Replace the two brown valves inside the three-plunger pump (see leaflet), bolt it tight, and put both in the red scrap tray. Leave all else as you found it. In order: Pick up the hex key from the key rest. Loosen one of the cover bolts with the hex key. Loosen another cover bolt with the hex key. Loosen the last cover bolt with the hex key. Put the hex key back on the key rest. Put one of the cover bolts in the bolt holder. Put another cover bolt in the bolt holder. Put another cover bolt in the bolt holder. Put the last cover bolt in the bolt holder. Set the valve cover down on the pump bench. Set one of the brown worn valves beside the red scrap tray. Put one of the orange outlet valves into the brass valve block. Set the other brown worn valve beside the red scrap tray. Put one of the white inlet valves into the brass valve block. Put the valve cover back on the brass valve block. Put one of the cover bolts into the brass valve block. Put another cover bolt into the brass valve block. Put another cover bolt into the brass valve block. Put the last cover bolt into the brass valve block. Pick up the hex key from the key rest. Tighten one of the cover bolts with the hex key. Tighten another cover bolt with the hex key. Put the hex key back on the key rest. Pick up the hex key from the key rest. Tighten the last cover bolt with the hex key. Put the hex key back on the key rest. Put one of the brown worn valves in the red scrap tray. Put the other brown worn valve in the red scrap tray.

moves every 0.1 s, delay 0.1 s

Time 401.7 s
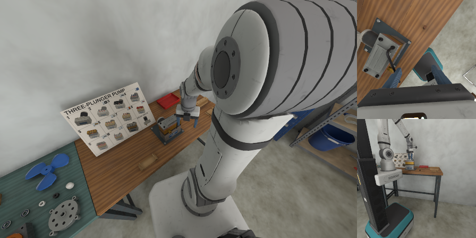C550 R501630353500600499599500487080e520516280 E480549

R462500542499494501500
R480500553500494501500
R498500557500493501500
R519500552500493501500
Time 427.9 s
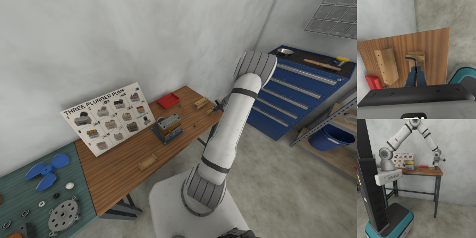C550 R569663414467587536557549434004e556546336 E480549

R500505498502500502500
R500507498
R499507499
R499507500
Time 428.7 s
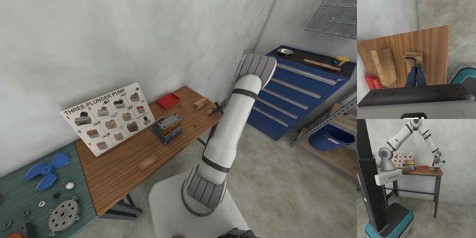C550 R568667413465586538556552436004e558548338 E480549

hold
R500500500500500500500
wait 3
R500500500500500500514
R500500500500500500507
hold
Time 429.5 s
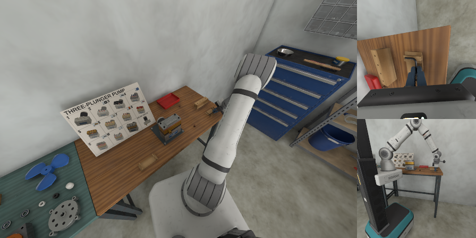C550 R568667413464586537556552436010e558548337 E480549

hold
hold
hold
R503493495500500500519
R504484490500500499500
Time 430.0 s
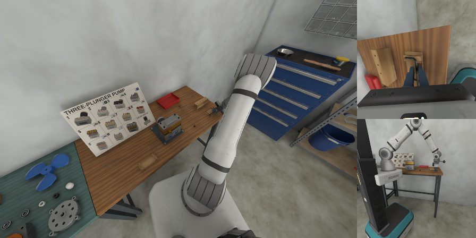C550 R568667413464586537556552436011e558548337 E480549

R496472486498498498500
R484467484496494496500
R468468476492489492500
R457474466489485489500
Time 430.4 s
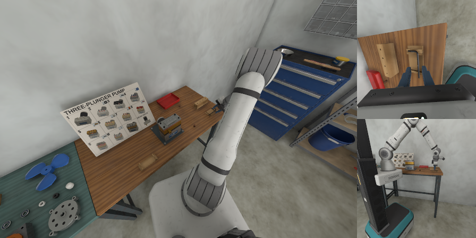C550 R565656407466588533562547437030e551538329 E480549

R449482461488483486500
R447491461488482485500
R447499461489481484500
R449505461490481484500
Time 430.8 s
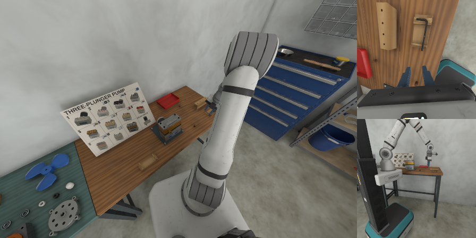C550 R545650393479597512582524448030e535529321 E480549

R456514466492483486500
R465522474494487488500
R480525484496492493500
R491521493
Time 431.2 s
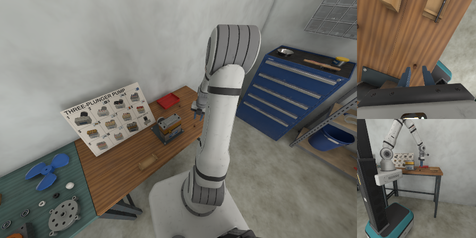C550 R528656380497600499594502466030e525528321 E480549

R499512498
hold
hold
R500500500
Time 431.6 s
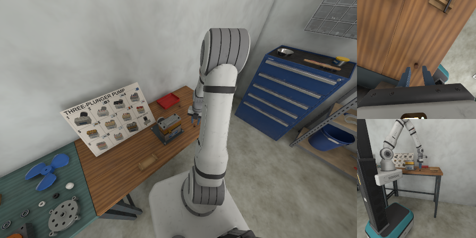C550 R527661379498600498594501467030e525529323 E480549

hold
R499504500
R499512500
R500516499
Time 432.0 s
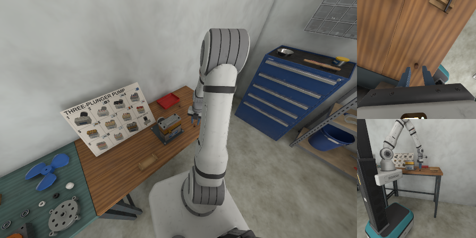C550 R527663379498600499594502467030e525530325 E480549

R500514499
R500509499
R499506500
R500504500
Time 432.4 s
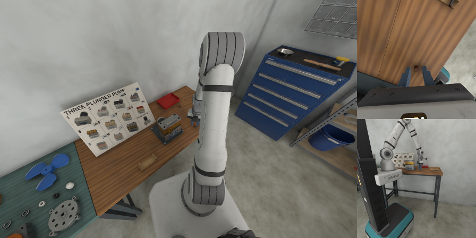C550 R527667379498600498594502467030e525532328 E480549

R500501500
hold
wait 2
R500500500500500500470
hold
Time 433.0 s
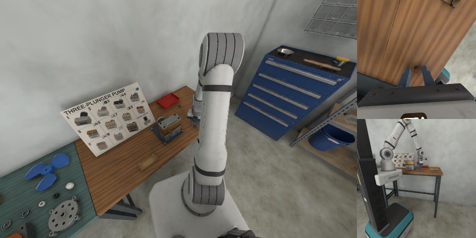C550 R527667379498600499594502467030e525533328 E480549

hold
hold
hold
hold
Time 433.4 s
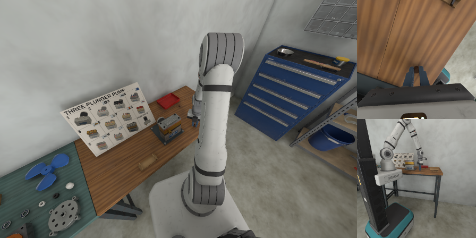C550 R527668379498600499594502467012e525533328 E480549

R499494501
R497484502
R490475510
R480471522
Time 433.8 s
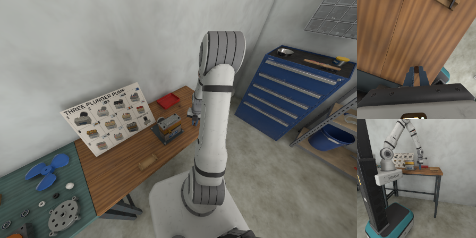C550 R525662380498600499594502467012e524530325 E480549

R468472535
R460475543
R455480546
R452484547
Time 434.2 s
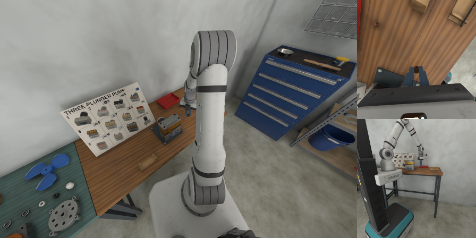C550 R510652396498600498594501467012e517532328 E480549

R452489547
R453493548
R455498549
R456502550
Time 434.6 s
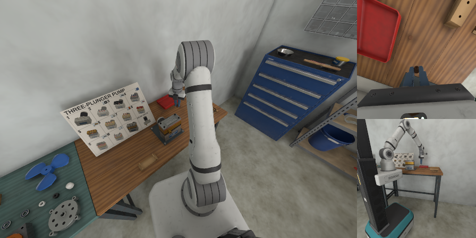C550 R489649418498600498594501467012e508542339 E480549

R457508548
R459515544
R467520535501500500500
R481523523
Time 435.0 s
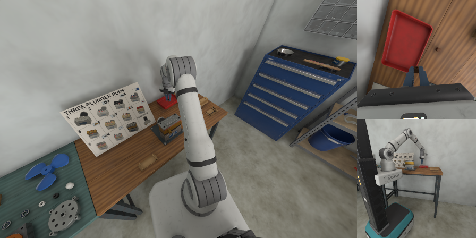C550 R475654433499600498594501467012e499558351 E480549

R493518511
R499509503
hold
hold
